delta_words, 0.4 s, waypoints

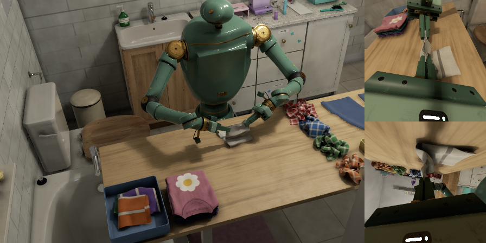R 133 1152 1392, 84 48 24, -44 37 82, 3. L 231 1154 1431, -82 41 -40, -23 40 89, 3. Base. Camera 1243, -4 62 79, 100 7 0

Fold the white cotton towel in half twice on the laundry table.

R right 0 tipaway 0 open 1 L right 0 open 1 B537505500
